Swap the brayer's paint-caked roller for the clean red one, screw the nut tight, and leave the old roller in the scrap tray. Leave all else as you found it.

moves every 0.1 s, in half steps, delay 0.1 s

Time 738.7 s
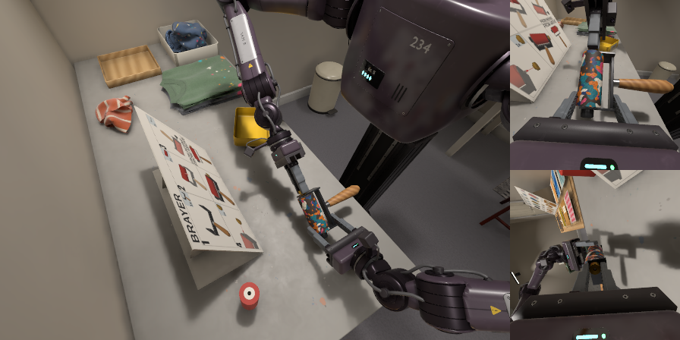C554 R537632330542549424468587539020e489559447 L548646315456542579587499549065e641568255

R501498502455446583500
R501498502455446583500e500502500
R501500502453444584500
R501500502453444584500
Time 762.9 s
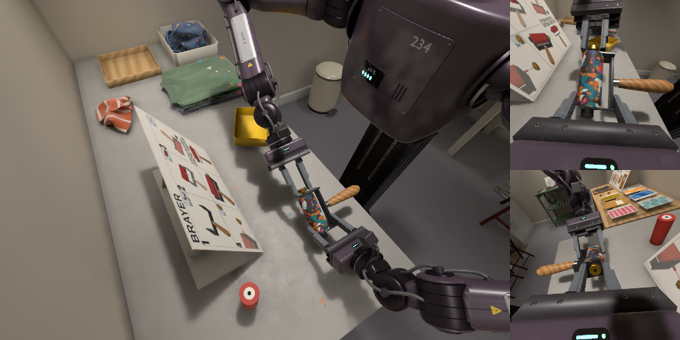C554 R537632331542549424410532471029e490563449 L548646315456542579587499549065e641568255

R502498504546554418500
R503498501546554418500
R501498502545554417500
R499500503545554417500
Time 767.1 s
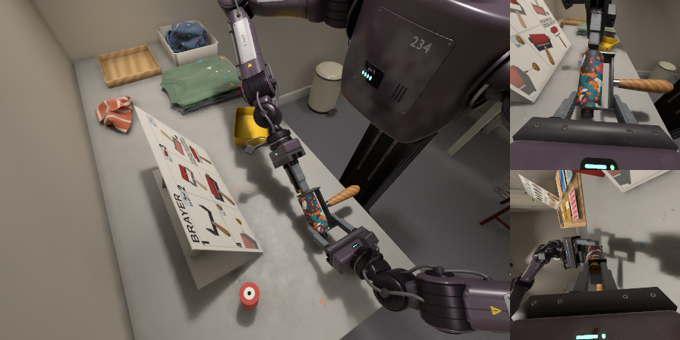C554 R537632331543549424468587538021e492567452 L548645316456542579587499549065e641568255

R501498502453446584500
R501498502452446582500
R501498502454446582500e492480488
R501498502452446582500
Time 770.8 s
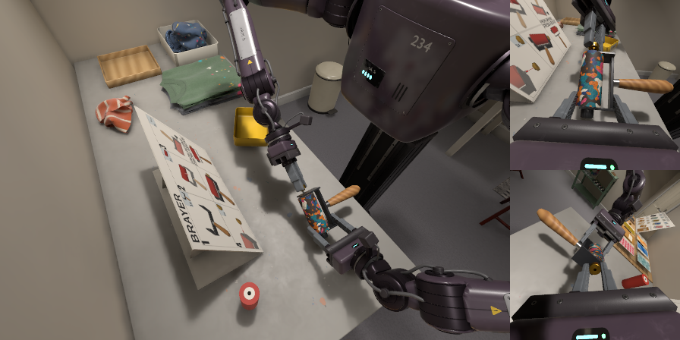C554 R536631332543550424459436435021e489556447 L548645315456542579587499549065e641568255

hold
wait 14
R497494508
R495488516
R498484528504498504500
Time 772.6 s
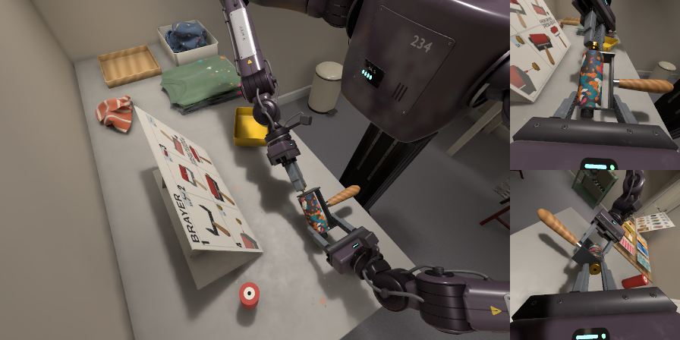C554 R535630333543550424459436435021e490555449 L548646315456542579587499549065e641568255

R508480538512498510500
R525480546521496519500e512472519 L501498502497500499500
R540486549531490529500e499460494 L503502501496500497500
R548500545538486535500 L503508501491500496500
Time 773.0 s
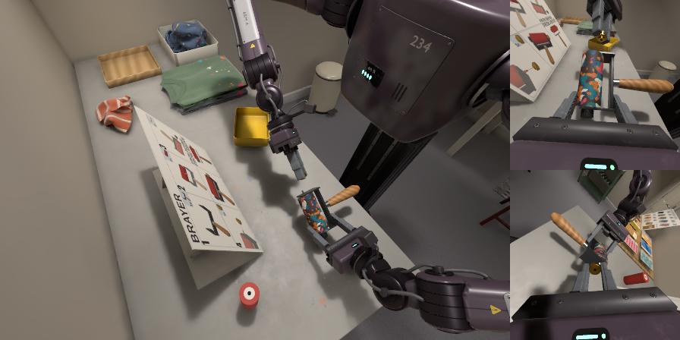C554 R539626341539562432467440427021e491549453 L548646316456544578587499549065e641568255

R544516538541486537500 L502514499485500492500
R537534528541484537500 L503518496480500488500
R530548520542484535500 L503520496478500487500
R526564512541484533500 L504520498478500487500
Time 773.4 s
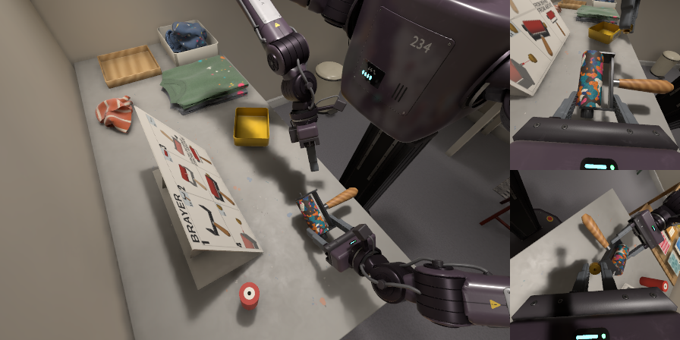C554 R547630348526585455488457411021e487539434 L548649315459555573587499549065e640568255

R522574504539484529500 L504518500477500485500
R517580498538486526500e548514328 L504518498475500486500
R511582495533486521500e558528354 L504518498476500488500
R505576493524490517500e547540398 L503520501480500488500
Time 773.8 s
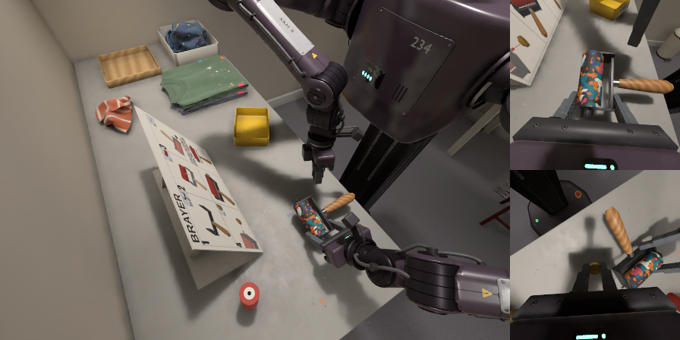C554 R551648348507599489507489401021e496539386 L549655314467573560587499549065e636570254

R502564495516494510500e535542435 L503520501483500488500
R500548500507496505500 L501522502489500492500
R501534502 L502520504495500498500
R504520503 L504512503
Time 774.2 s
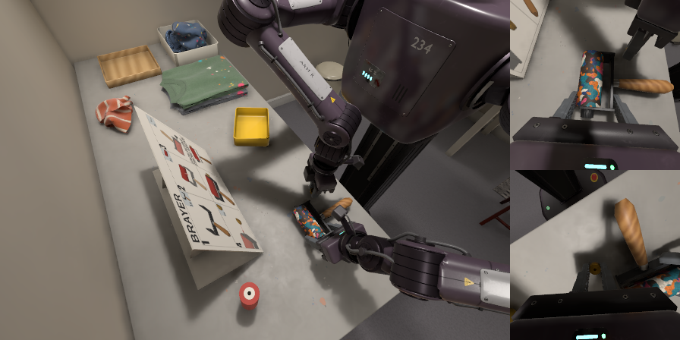C554 R551661347501600500512500401021e501545377 L549659314472581551587498550065e633573254

R501508502500500500514 L501504502500500500515
L501502502
R501500502
hold
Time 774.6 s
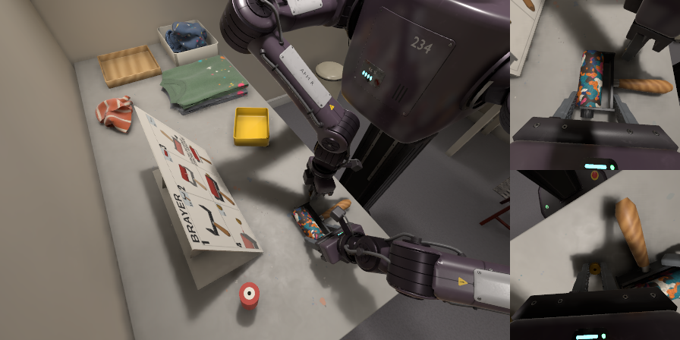C554 R552664347500600500512500401021e501547376 L549661314472582551587499549065e632574254

hold
hold
hold
hold
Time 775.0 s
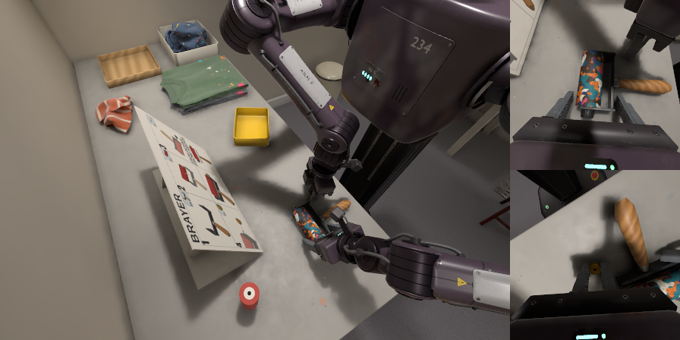C554 R552664347500600500512500401021e501548375 L549661314472582551587499550080e632574254

hold
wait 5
L500498504
hold
hold
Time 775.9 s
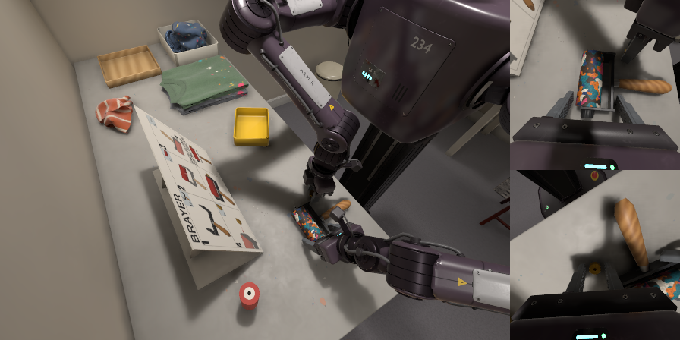C554 R552664347500600500512500401035e501548375 L549661314473582551587499550080e632574254

hold
R501492502 L504498496
R502480504 L508498489
R500462504499502498500 L514496479
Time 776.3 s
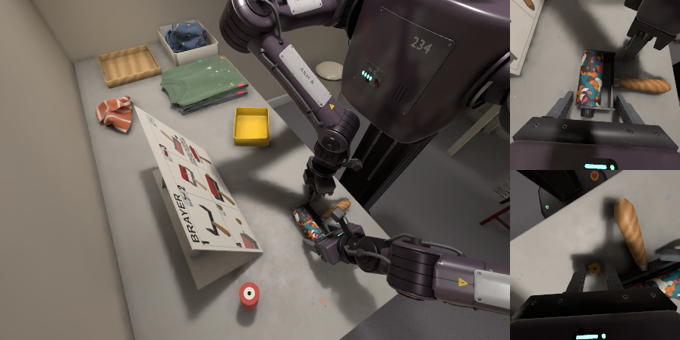C554 R552662347501600500512500401035e501546376 L550661313473582551587499549080e633573254

R500448504497506499519 L519496470
R498432505494514496500 L517494467
R496424504489526492500 L511494470
R490432498484540486500 L503494479498500501500
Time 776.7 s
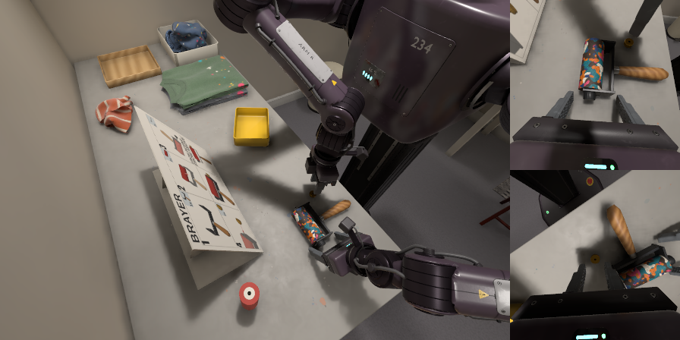C554 R551648348504600495500495400036e496538385 L553660305472582551587499550080e637569254

R486444489480552479500 L495494485498500501460
R479464477479562472500 L494496492498500501460
R473486464479568468500 L496498497498500501460
R470508455479570463500
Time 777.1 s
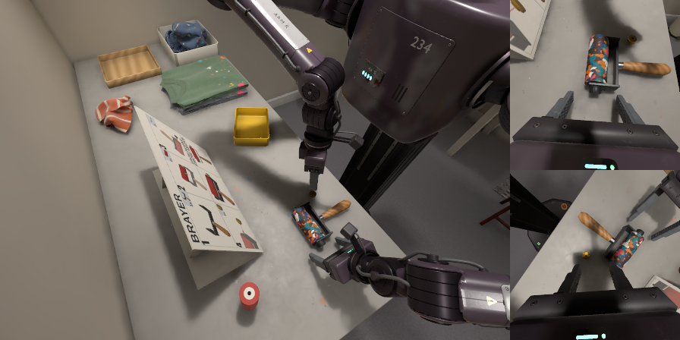C554 R546640342516596475454485412054e487541406 L552660303472582550587500550079e637569254

R468522449482566460500 L500498500
R468530451485558461500 L501498502500500500470
R473532455487548466500
R481526467490534476500e501544524
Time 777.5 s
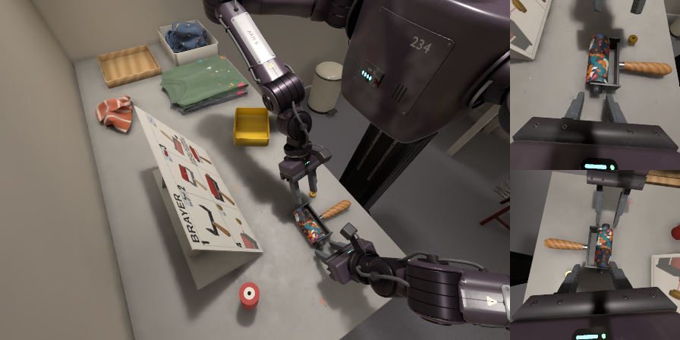C554 R540646331527585455418496443054e484556421 L552660303472582550587500550035e638569254

R487516479495520485500e500524513
R495508491496508493500e500510504
Re499504503
hold
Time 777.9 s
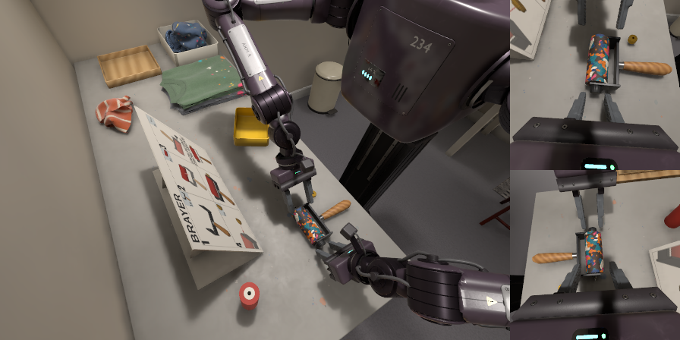C554 R538648328528582450413500451054e485559422 L552660303472582550587500550034e638569254

R502498504500500500500
hold
hold
R504504498
R506512495
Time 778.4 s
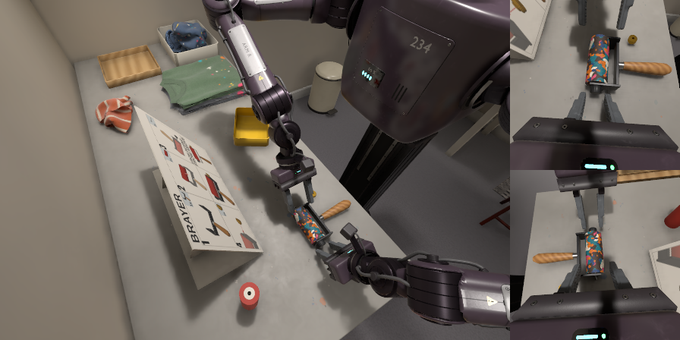C554 R538648328528582450413500451054e485559422 L552660303472582550587500550034e638569254

R510522488 L500500504500502500500
R512530485498502501500 L500502504
R515536481 L499502507
R513534482 L499502512
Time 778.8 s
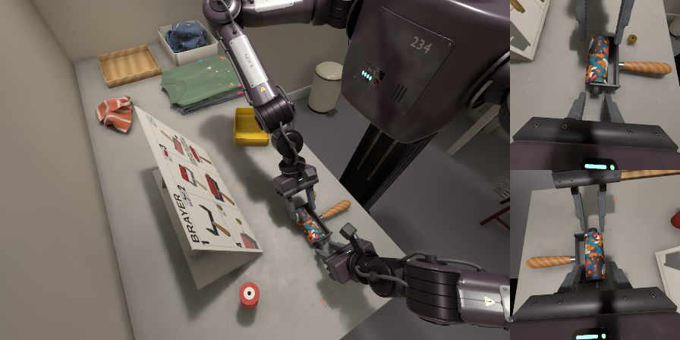C554 R541655324528582450413500452054e485564417 L552660303472582550587500549034e637569254

R512528485 L497502513
R510522488 L496500511
R505514493
R503508496 L501498506
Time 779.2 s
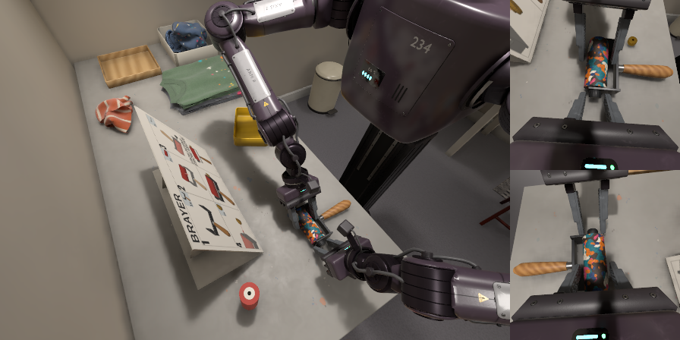C554 R543660321528582450413500451054e486568412 L551660305472582550587500549034e636570254

hold
hold
R499498503500500500460 L499500503500502500466
R501498502500500500460
